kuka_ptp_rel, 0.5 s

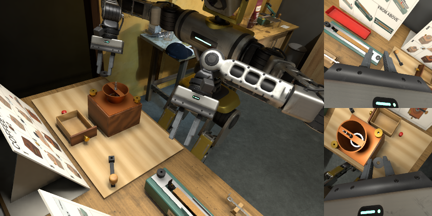R joints 85 75 -78 133 -94 70 16, 387 -212 160, 34 30 -89, 67 -75 0, 29. L joints 100 54 -90 129 -122 96 92, 462 225 216, 63 23 -74, 34 -94 0, 30. Torso joints 384. Base. Camera 854 452 643, -63 -49 -61, -70 70 16

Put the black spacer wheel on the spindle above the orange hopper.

R: PTP_REL {A1 8.91, A2 -16.73, A3 1.55, A4 -5.02, A5 2.82, A6 7.98, A7 12.26}
R: GRIP(18.5)
L: PTP_REL {A1 0.30, A2 -0.08, A3 0.22, A4 -0.09, A5 0.40, A6 0.21, A7 -0.15}
SET_torso({t1 -2.4})
